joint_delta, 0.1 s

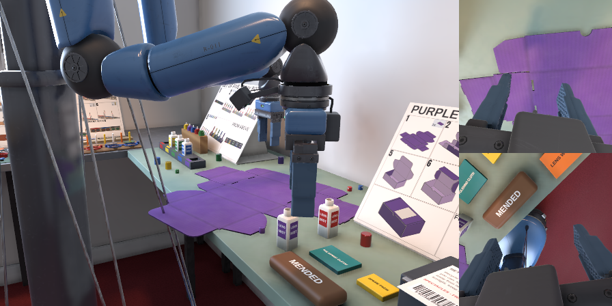R joints 9 1 104 0 -106 -9, 436 -270 181, 0 0 -100, 0 -100 0, 94. L joints 31 -3 97 -1 -95 3, 371 390 118, -1 1 -100, 56 -83 -1, 61. Torso joints 793. Base. Camera 404 -786 366, -13 96 -24, 99 13 -1

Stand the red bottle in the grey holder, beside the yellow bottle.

R501500500501500500500 L414515485504502586500 B500500500
